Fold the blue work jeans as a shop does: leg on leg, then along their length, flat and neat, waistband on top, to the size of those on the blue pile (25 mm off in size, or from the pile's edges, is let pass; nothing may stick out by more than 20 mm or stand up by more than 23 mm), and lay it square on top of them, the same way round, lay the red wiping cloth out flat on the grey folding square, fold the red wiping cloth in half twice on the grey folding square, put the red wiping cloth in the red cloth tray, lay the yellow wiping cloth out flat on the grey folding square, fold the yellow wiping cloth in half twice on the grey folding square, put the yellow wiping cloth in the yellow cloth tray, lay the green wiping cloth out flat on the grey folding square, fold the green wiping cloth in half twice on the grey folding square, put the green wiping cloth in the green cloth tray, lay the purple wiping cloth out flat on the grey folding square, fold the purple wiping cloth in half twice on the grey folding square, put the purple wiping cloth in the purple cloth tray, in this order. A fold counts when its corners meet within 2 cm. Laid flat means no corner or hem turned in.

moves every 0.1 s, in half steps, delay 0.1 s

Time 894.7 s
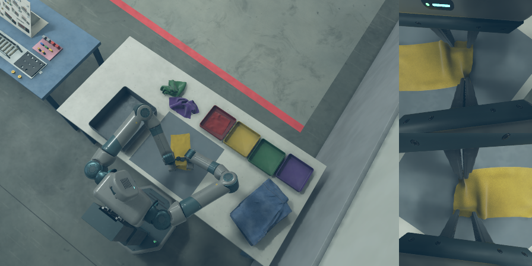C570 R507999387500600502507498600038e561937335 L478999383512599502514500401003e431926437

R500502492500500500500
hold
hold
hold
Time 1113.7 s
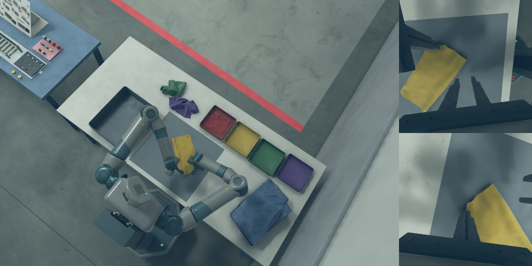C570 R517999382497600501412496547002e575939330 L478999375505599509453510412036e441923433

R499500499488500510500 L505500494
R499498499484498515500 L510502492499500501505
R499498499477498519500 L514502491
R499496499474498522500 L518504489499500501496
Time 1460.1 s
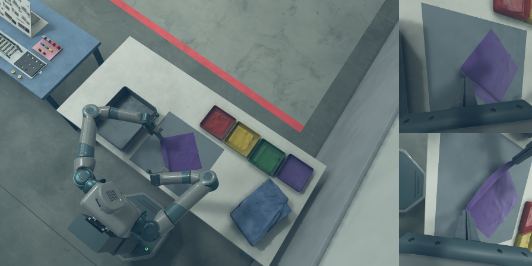C570 R469999368523591534555459573002e533944337 L454999431535592481582461457002e347953443

hold
hold
R500500497
hold
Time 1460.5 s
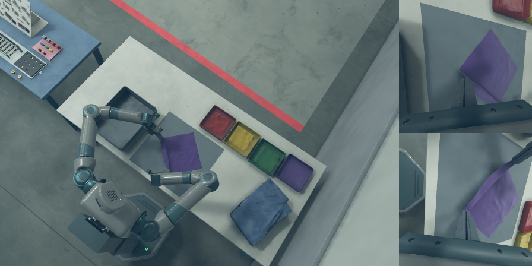C570 R470999368523591534555459573002e533943337 L455999431535592481582461457002e348953443

hold
R497502497499498499500 L497502497
R493506496497498500500 L491508498501502501500
R486514495496494499500 L484514496501504501500
R478522494494492500500 L476520497504506501500
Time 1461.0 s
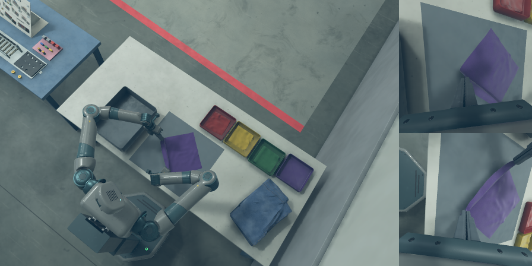C570 R469999368523592533554460574002e533944337 L454999431534592481581461457002e348953443

R474526496494490500500 L471524496504508501500
R473528494494490500500 L469528496506508503500
R474526493494490500500 L470526497
R477524493494490500500 L474524496504506504500
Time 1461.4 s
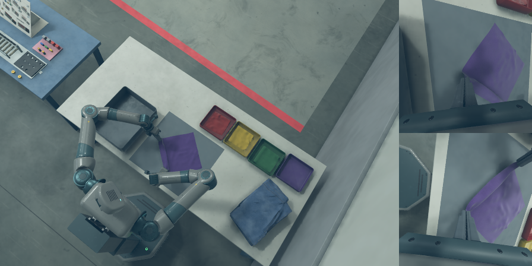C570 R466999367521593531551462577002e530947340 L450999431533593482580463453002e345954443

R481520494493492502500 L478520494504506504500
R481516494494494503500 L481518494504506504500
R484512494494496503500e495502506 L483514492503504506500
R486510495 L485512492502504504500
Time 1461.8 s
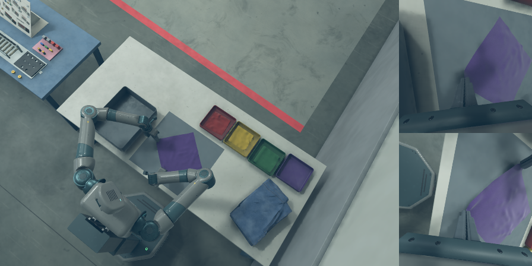C570 R462999367519594529548465581002e528949342 L446999431531594483579465450002e343956442

R488508495497496503500 L487508494502504504500
R491506495 L491506495
R494502495499498501500
R498500496
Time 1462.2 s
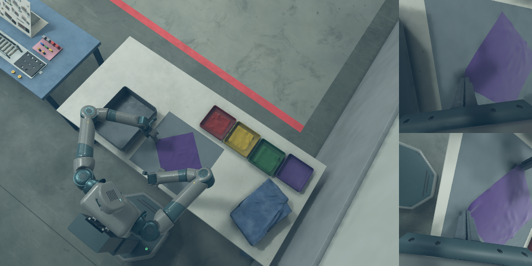C570 R461999366518594528547467582002e527950343 L445999430529594483579467449002e343956442

hold
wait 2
R500500497499500501506 L499498499503500503514
R498500496497502503508 L499498499503498506508
R498500493492502506500 L496498499505498510500
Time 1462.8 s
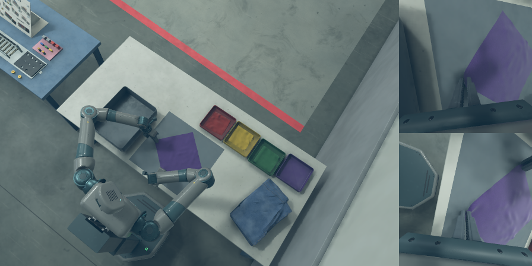C570 R460999366517595527547468582009e527950343 L444999430528595484579468448014e343956442

R498502490489502509505 L494500500506498514505
R497502489486504509500 L492502500508498515500e534484504
R497502489485504511500 L492502500508496518500
R495500487482504514500 L490500502509496519500
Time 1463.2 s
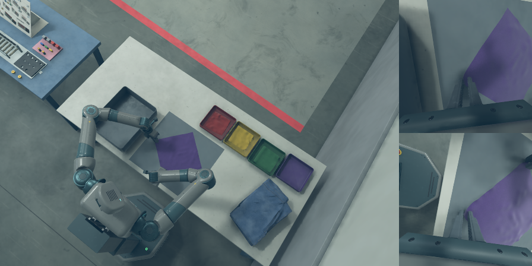C570 R460999365514597521549475583014e529949341 L443999430522597487582475448015e346955443

R494500486481502515500 L489500503511498521500
R494500486478500515500 L489502503514500523500
R494500486478500515503 L490500505515500525503
R492502488477500514500 L490500505515500522500
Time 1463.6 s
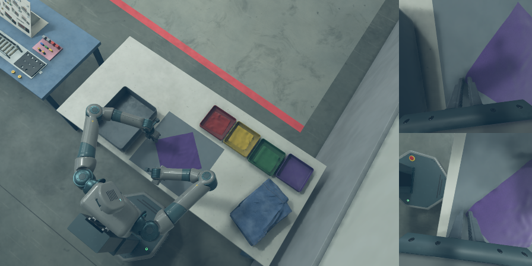C570 R459999363507599511552487585014e531948338 L442999431511599493585487448015e352952443

R494502486481500512500 L489500506514500521500
R494502489483500509500 L487500505509500517500
R494500489488500508500 L487500505508500512500
R494500492492500506500 L487500505508500510500
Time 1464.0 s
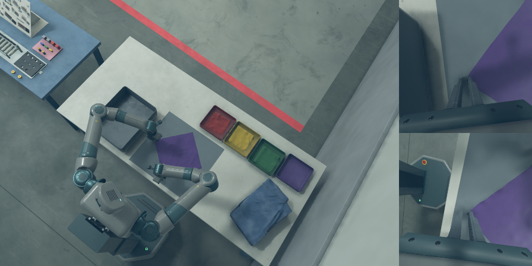C570 R458999362500600500552500585017e533947337 L440999432500600499585499448018e359950443

R494500492493500505500 L490500505506500508500
R497500492494500503500 L490500505505500507500
R497500492494500503505 L492498503503500506505
R498498493 L493496502
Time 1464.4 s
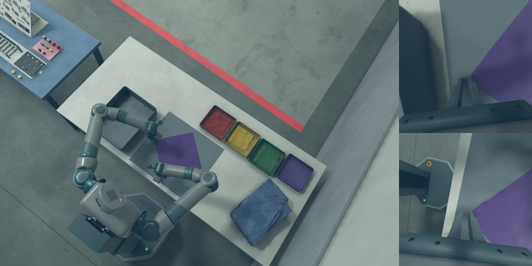C570 R458999361498600496552504585017e533948336 L438999433496600502585505448018e361949443

R498494496 L496492499
R500484500503500500500 L500482497499500499500
R501472501506500497506 L501472496497500494505
R503462503507500495500 L504462496495500493500
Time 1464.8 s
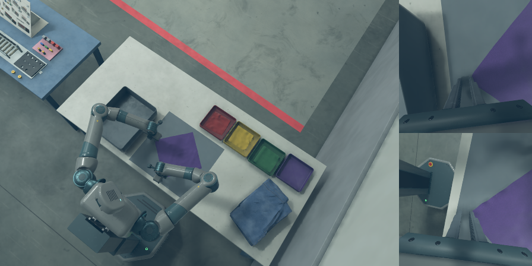C570 R457999360497600496552505585028e533947336 L438999434495600503585505448028e361949443

R503456503507500495504e500460503 L505456494495500493505e487478502
R502458504507500495500 L505458494497500494500
R502466504 L504466496498500496500
R501478501 L504478496
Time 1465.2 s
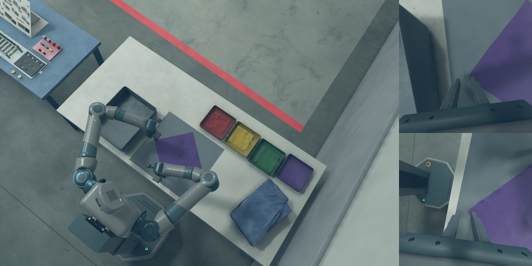C570 R458999361499600499552501585032e533942336 L439999433499600501585501448033e359946444

hold
hold
hold
hold
R501502501500500500504 L503502494
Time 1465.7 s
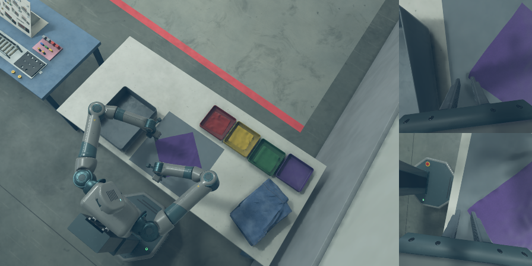C570 R458999361500600500552500585032e533940336 L439999433500600500585500448033e358944444

R503508503501498499500 L508506491499498499505
R505514507 L513514485
R506520508503498500500 L516518482499498499503
R508522510503498500500 L516522482500498497500
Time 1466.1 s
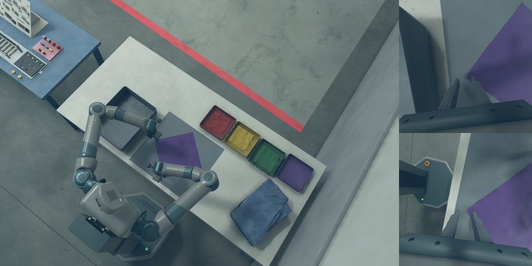C570 R459999362500600500551500586036e533940337 L440999432500600500586500448038e359945444

R506524508 L515524484500498497500
R504522504501498499503 L509524490
R501522499 L504522493
R501522499501500499496 L501522496
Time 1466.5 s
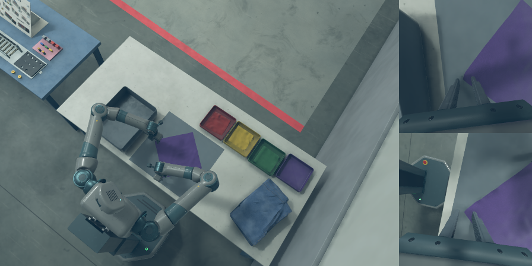C570 R459999364500600501551499586039e533943336 L443999430501600499586499449036e361948444

R500522497 L500522497
R500520497 L500520497
R500518497 L500518497
R500514497 L500512497
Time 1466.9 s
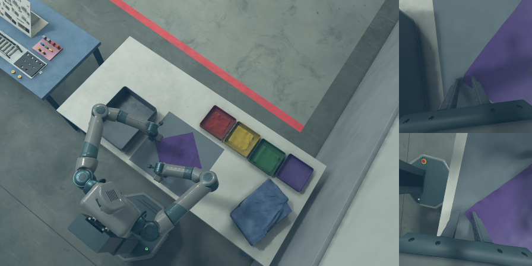C570 R459999364501600501551498586035e533946337 L443999430501600499586498449036e362950443

R500510497500500500496 L500508500500500500496
R501506499 L501504499
R500504500500500500496 L501504499500500500496
R501504501 L503504497
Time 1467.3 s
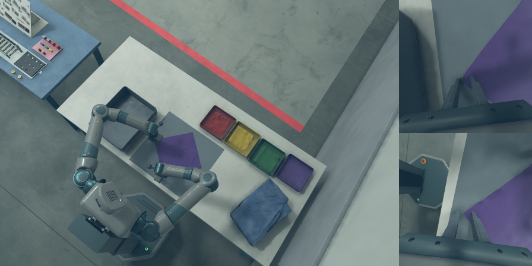C570 R460999364501600502551498586027e533947337 L443999429502600499586498449028e362951443

R503504503500500500497 L503504497500500500497
R504504504 L504504496
R506504505500500500497 L504504496501500501496
R506504505 L505504494
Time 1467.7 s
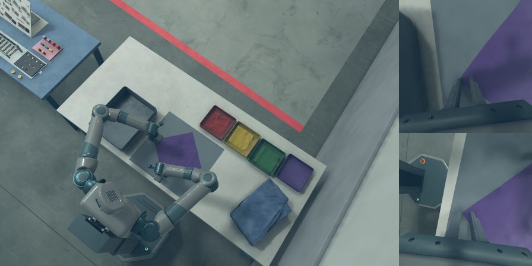C570 R460999364501600502551498586021e533947337 L443999429502600499586498449020e362951443

R506504505499500501496 L505504494501500501497
R504504504 L505504494
R504504504500500500497 L504504496500500500497
R503504503500500500500 L504504496
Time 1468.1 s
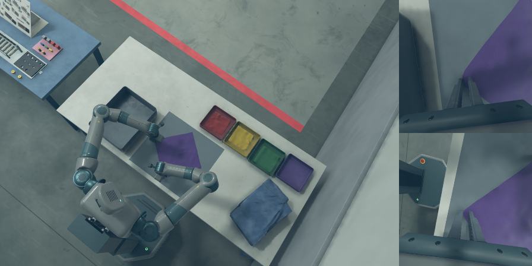C570 R461999365501600502551498586014e533947336 L444999429502600499586498449014e363951443

hold
L503504497
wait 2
L500504497
hold
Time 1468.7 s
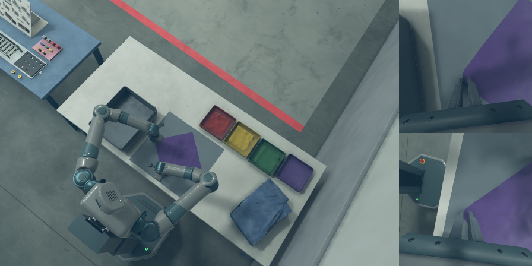C570 R461999366501600502551498586014e533947336 L445999428502600499586498449014e364952443

hold
R500504500500500500497 L500504497500500500497
R501504501
R501504501500500500496 L501504496501500501497
R503504503500500500492
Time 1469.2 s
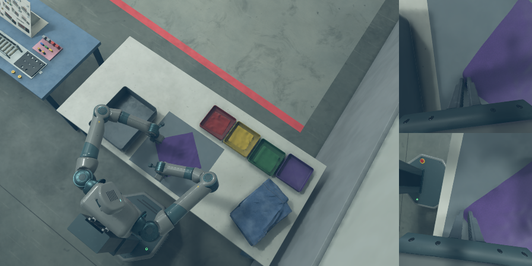C570 R461999366501600502550498586014e533947336 L445999428502600499586498449006e364952443

R503504503 L501502496
R503504503499500501500 L503502494499500501497
R503504503499500501505 L504504496
R503504503499500501495 L504504496
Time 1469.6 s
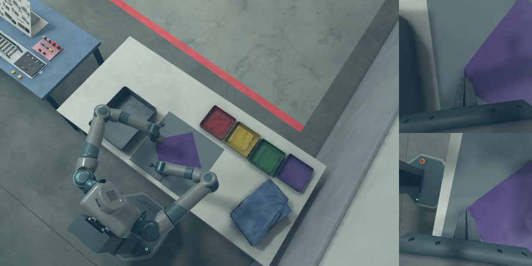C570 R461999366500600502550498586002e533947336 L446999428501600499586499449002e365951443

R503504503 L504504496501500501500
R503504503
L501502496
hold
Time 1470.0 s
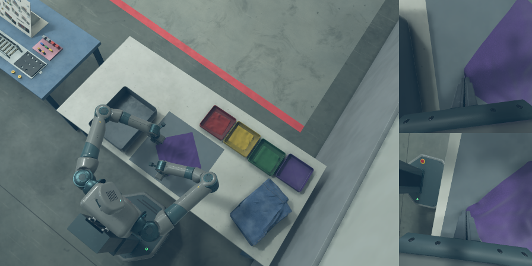C570 R462999367500600501550499586001e534947336 L446999428501600500586499449002e366952443

hold
L500504497
R500504500
L501504496
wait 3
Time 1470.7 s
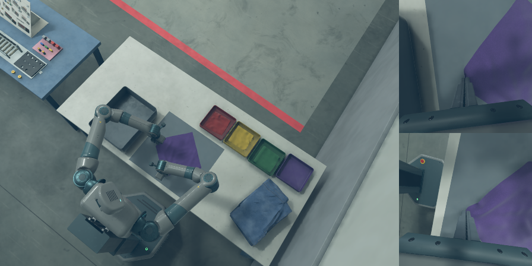C570 R462999367500600501550499586001e534947336 L446999427501600500586499449002e366952443

hold
R501500499 L500500497499500499500e503496500
R501496499503502500500 L501496499497498497500
R504488498506504500500 L501488499496498496500
R504478498510504498500 L503478500494496495500
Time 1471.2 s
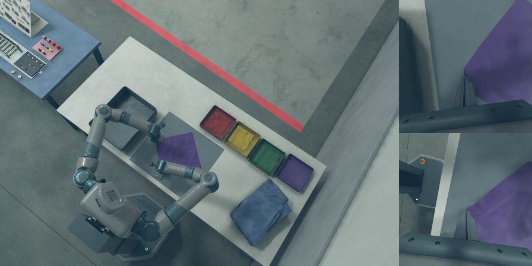C570 R462999368500600502551499586001e534947336 L447999427501600499586498450002e366951443

R506468500511504497500 L504468498493494493500
R506464500513506498500 L507462498490494493500
R507464498513508498500 L508462500488492492500
R511464499513510501500 L510462501487492494500
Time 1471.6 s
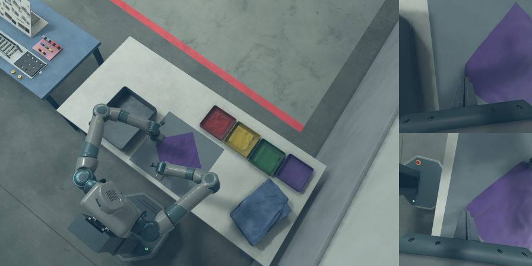C570 R463999368501600507553493584001e535944334 L447999427505600495588493452002e364950443

R513464501511512502500 L511464502489488498500
R514462502510516507500 L514462502489484501500
R517462502508520510500e528480461 L517462502489480503500
R519464503509524511500 L519462503487476505500
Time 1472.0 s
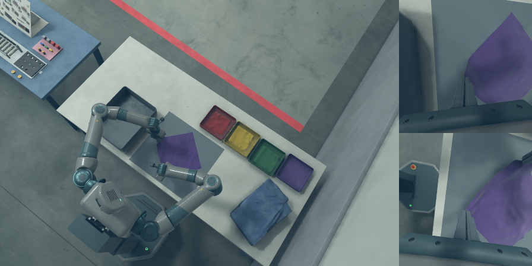C570 R465999368500599513559489580001e538942330 L449999428507599489590489459002e362948443

R521464503508526512500 L521462503486474506500
R520464505509526514500 L520462505486472506500
R523466505509528514500 L522464506488472508500
R526468504506530514500 L524466506489470509500
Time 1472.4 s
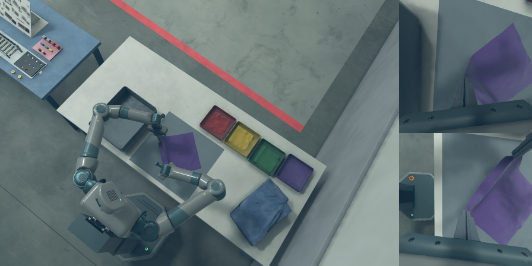C570 R468999369496598518570490571001e543939323 L452999429505598482596490473002e365947443

R527470506504534517500 L527468506489466512500
R529470507502536518500 L531470507489464515500e549484494
R531474507501538517500 L531472507491462516500
R531476507501536517500 L531474507492464515500
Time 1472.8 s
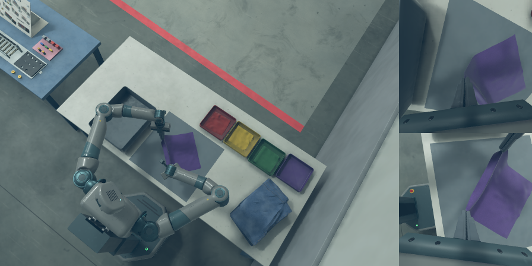C570 R472999370491597521582495557001e548939315 L457999430503597477599495491002e370945443

R526478504501530514500 L526478504494470513500
R517484505501524511500 L519484503495478509500
R509488502 L510490501496486504500
R504494501
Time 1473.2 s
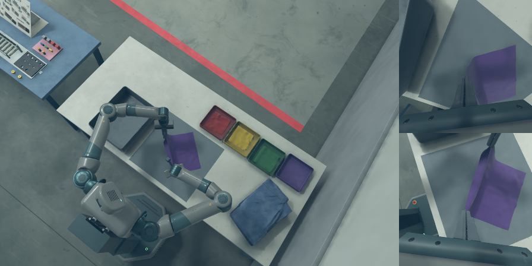C570 R476999371487596523590501543001e551939307 L461999431500596474600502506002e376943442

hold
hold
hold
hold
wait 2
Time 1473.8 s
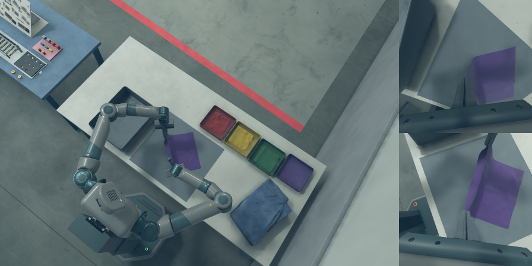C570 R477999371487596524591502541001e552939306 L461999432500596473600502508002e377943441

L497500500
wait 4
B505496500
B516487500
B529477501
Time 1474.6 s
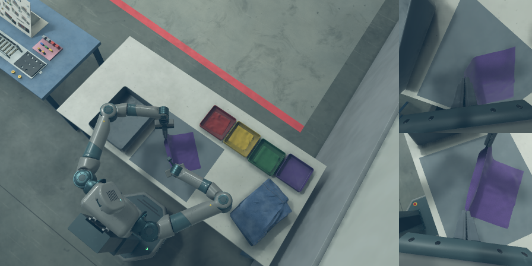C570 R478999372487596524591502541001e552939306 L462999432501596473600502508002e378943442

B538469501
R508504500 B542466500
L503498497501500501500 B541467500
B534472500
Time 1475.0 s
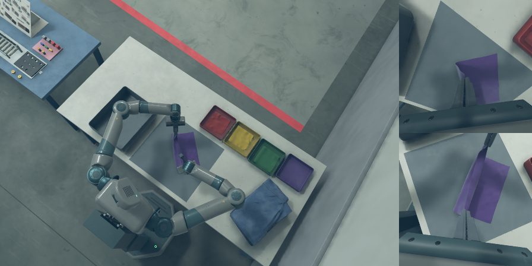C570 R499999378487596523591503541001e570939311 L483999438500596473600503509002e396943446

B523481501
hold
hold
hold
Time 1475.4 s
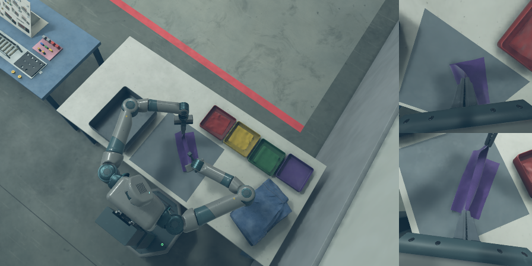C570 R508999380486596524591503542001e583939315 L493999440500596473600503509002e408942450

hold
hold
hold
hold
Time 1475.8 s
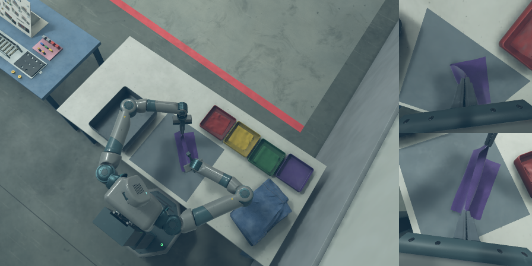C570 R507999380487596523591502542001e582939315 L492999440500596473600502509002e407943450

hold
L494496497
hold
hold
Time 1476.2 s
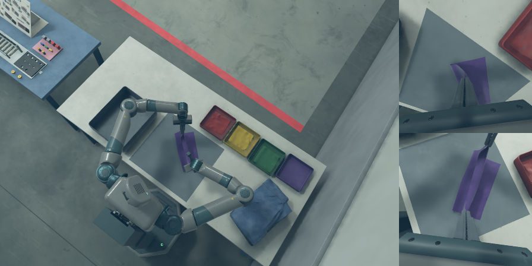C570 R507999380487596524591502542001e582939315 L492999440500596473600502509002e408943450

hold
hold
hold
R499498499499502501500 L499498499501498501500
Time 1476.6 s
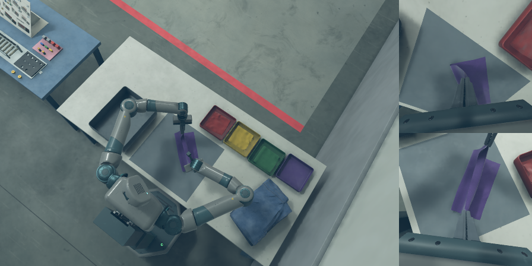C570 R507999380487596524591502542001e582939315 L492999440500596473600502509002e407943450

R501500499497506503500 L500500500500494503500
R503502500497514506500 L504502501500488506500
R504504498495520509500 L507504501500484508500
R506504500493528510500 L511506502502478513500
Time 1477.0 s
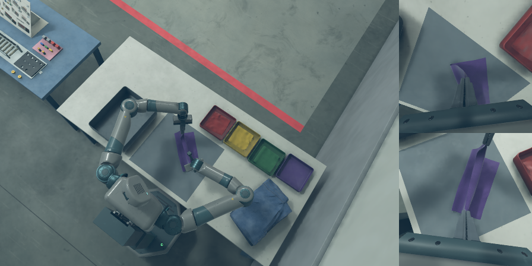C570 R508999380486596523592504538001e582940315 L492999441499596473599504512002e408943450

R507506501491534513500 L513506504502474515500
R509508502491540516500 L517506505504468520500
R509510502488542519500 L516508506502464521500
R510512501488546519500 L517510505504462522500
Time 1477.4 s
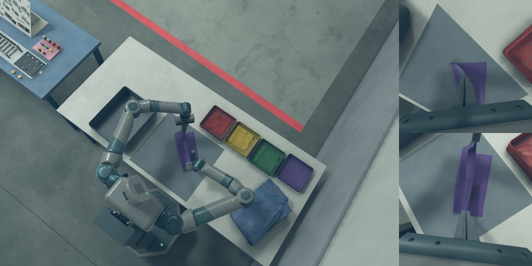C570 R509999380483596521597513520001e583942313 L494999441495596474596513526002e413943449

R511512502487546520500 L517510505504460522500
R510512501487548520500 L519512506504460522500
R510512504487546520500 L519512506504462522500
R510512504488544519500e505516483 L517512508502464521500
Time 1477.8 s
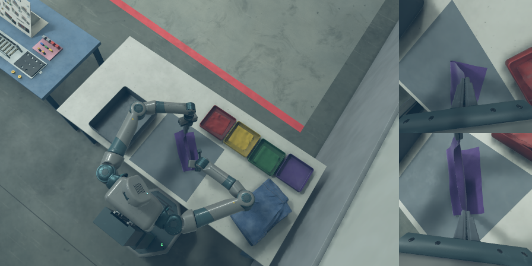C570 R511999381478596519597524495001e584945309 L497999443488596473586523546002e421943446

R512514505489542517500 L519512506502464521500e562510473
R512514505489538515500 L517514505502466518500
R513514504489534512500 L519514503505468515500
R516518504489532509500 L519518503508470515500
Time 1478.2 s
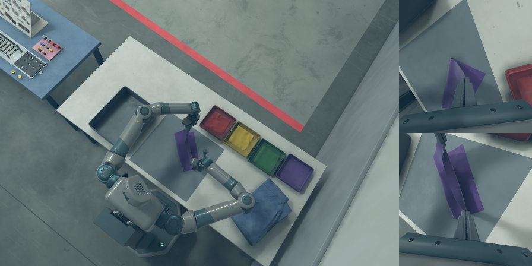C570 R513999382473594519591532472001e585948306 L501999444483594472572532562002e430945442

R517522505488530508500 L520522505509470514500
R520526505486530506500 L520526505510472512500
R519526506486528506500 L519526503510474509500
R514522505490522505500 L516524504509478508500
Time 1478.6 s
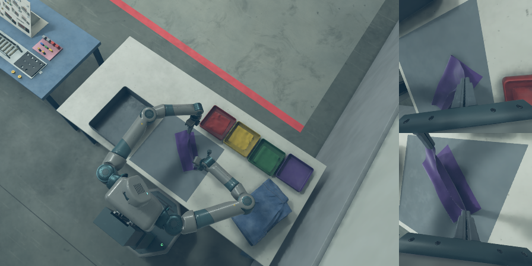C570 R516999382472594517583533455001e585950305 L504999445480594473559534573002e437947439

R510516504492516503500 L511518502506484505500
L504510501504490504500
R503504500
hold
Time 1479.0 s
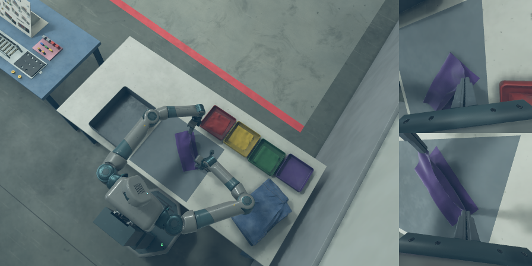C570 R518999383471594515578533447001e585952306 L506999445479594474551533579002e441949437

L497498500
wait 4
R496498499
R494498500 L496498499
hold
hold
